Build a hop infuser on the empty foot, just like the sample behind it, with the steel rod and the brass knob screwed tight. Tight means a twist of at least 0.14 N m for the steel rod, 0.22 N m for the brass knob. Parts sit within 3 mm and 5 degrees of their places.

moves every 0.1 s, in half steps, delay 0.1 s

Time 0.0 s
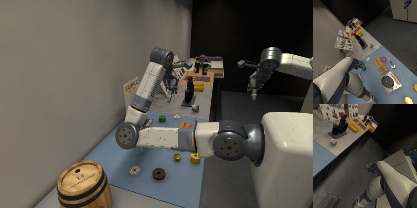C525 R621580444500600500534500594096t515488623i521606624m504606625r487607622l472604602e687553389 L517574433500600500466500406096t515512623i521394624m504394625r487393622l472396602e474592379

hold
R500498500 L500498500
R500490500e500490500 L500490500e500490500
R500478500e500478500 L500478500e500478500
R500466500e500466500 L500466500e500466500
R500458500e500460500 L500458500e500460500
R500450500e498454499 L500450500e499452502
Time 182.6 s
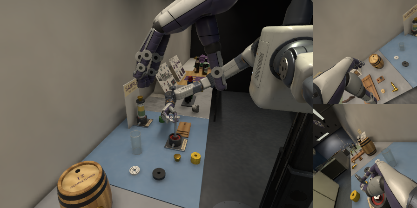C525 R522614440548531418414500449000t516537623i519558624m506543570r490540562l479539557e595578510 L510519314500600500594500466096t515512623i521394624m504394625r487393622l472396602e564537270

Rm500500497l501501498
Rm500500497r500500497l501501498
Rm500500497r500500497l500500498
hold
Rm500500497r500501498l500500498
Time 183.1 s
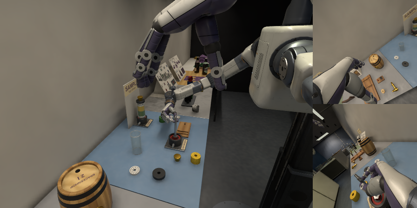C525 R522614440548531418414501449000t516537624i520558625m507543565r491540558l479540553e595578510 L510519314500600500594500466096t515512623i521394624m504394625r487393622l472396602e564537270

hold
hold
Ri500480490m500502499r499501499l500501499
R500498497
hold
Rt504523490i503481491r500501499l500501499
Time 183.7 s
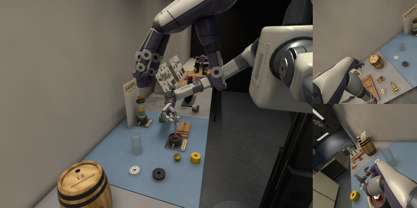C525 R522614440548531418414500449000t515537624i517557624m507545563r490542557l479541552e595578510 L510519314500600500594500466096t515512623i521394624m504394625r487393622l472396602e564537270

hold
hold
hold
hold
hold
R500496497500504500500
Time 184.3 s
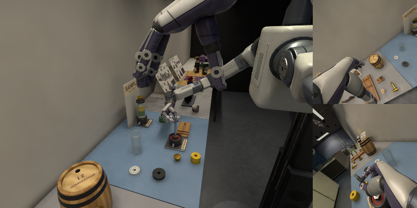C525 R522614440548531418414500449000t517537624i520558624m507545563r490543556l478542551e595578510 L510519314500600500594500466096t515512623i521394624m504394625r487393622l472396602e564537270

R501496498500510500500
R501496498499512502500
R503496497499512502500
R503496497500512500500
R503496497500514500500
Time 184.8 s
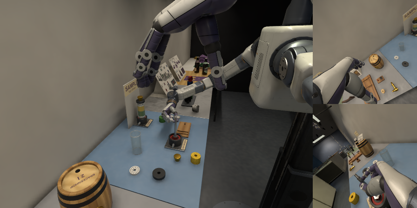C525 R522614440541531414410501457000t516537624i520558624m507545563r490543556l478542551e600579512 L510519314500600500594500466096t515512623i521394624m504394625r487393622l472396602e564537270

R503498497499514502500t504522491i500479491
R501498498497512500500
R501498498498512499500
R501502498500514500500t506522491i504480491
R500502500500514500500
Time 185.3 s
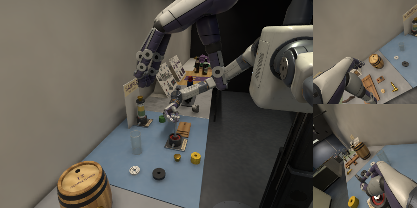C525 R522614440531531410405500468000t515537623i516558625m507545563r490543556l478542551e606579514 L511519314500600500594500466096t515512623i521394624m504394625r487393622l472396602e564537270

R501500498500512500500
R501498498500510500500
hold
R500498497500506500500
hold
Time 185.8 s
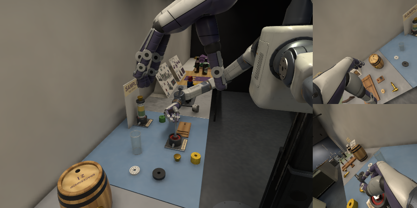C525 R522614440524531408403500474000t516538623i519558625m507545563r490543556l478542551e609580515 L510519314500600500594500466096t515512623i521394624m504394625r487393622l472396602e564537270

R500498497500506500500
R500498497500506500500t506521491i501479490
R501498498500508500500
R500498497500510500500
R501496496499510502500i498477488e510496506
